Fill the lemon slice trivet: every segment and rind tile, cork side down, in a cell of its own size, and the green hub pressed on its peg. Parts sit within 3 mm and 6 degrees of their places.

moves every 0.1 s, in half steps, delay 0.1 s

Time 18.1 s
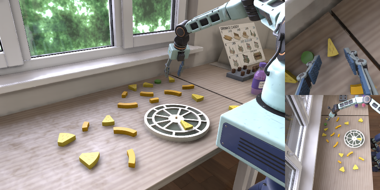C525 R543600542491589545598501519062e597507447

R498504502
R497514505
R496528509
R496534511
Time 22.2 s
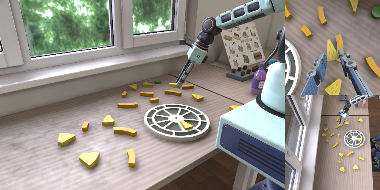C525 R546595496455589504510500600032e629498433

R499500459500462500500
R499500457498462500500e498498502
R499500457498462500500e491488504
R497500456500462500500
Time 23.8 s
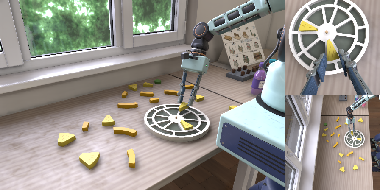C525 R545600454474589463418500558032e626496434

R498516500
hold
hold
R504500501500502498500
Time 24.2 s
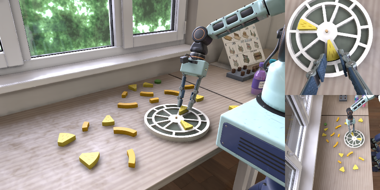C525 R545602454475589463418500557032e626498435

R506498501498504498500
hold
hold
hold
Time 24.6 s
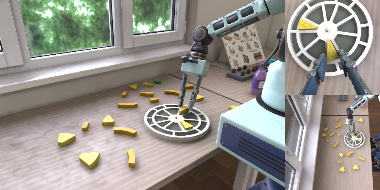C525 R545602454475589462419502558032e626498435

R500500500502498502500
hold
R500504500e494494501
R498506502
R500506502e487490503
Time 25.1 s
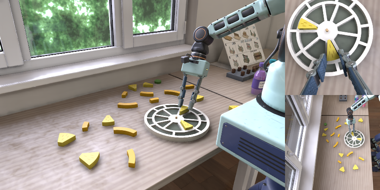C525 R545603454474589463418500558032e626497435

R500506502
Re491492502
hold
hold
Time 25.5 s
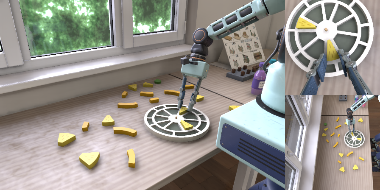C525 R545604454474589463418500558032e624496435

R500500500500500500520
hold
hold
hold
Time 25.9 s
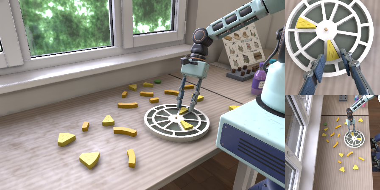C525 R545604455474589463418501557050e624496435

hold
hold
R500480500
R500460502500502500500
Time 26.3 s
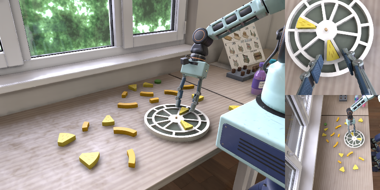C525 R545603454474589463418501557053e624496435

R495448515500510498500
R487448532498516498500
R476458554498524500500
R469476569500530502500
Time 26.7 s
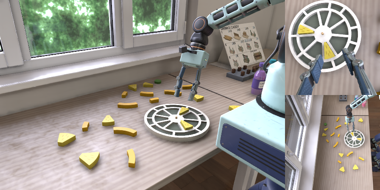C525 R543592459472589465424501565053e624490433

R465488578500534502500
R463496578500536500500e468504518
R466498574500538500500
R468498573502540500500
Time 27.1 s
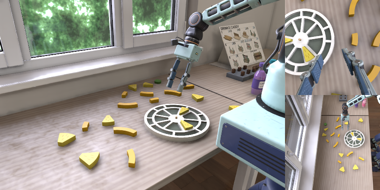C525 R535590476463589473443502582053e618491437

R471500569502538500500
R469502567502536500500
R467502567502538500500
R470500565502538498500
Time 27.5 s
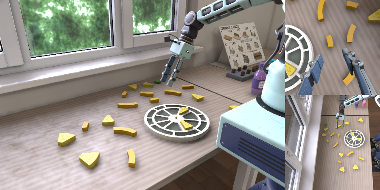C525 R528590491457589484469502595053e611493440

R472500566502538498500
R471500567502538500500
R468500571502538500500
R466500572502538500500e444506513
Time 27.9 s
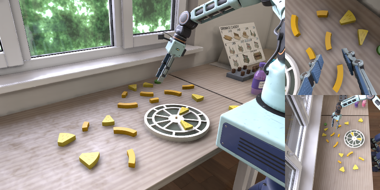C525 R522590506455589497497502600053e603495443

R459500577502536500500
R459502577502534500500
R460514571502532498500
R464526564502528498500
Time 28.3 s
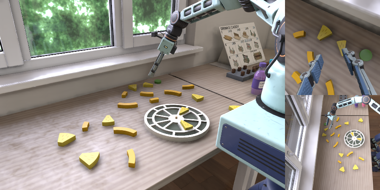C525 R513590522456589509524502597053e589499446

R466536544502520500500
R474544525502512500500
R483540513
R489530506
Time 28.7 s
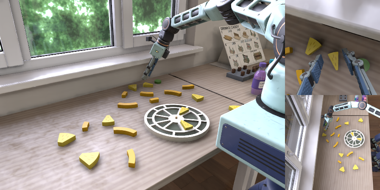C525 R507598531458589515537502593053e577510448

R495516503
hold
hold
hold
R493512503
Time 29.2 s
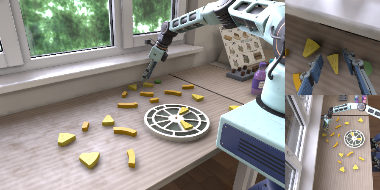C525 R505601531458589516537501593053e575513448

R487526503e476518499
R485530501
R491520502
R496512501
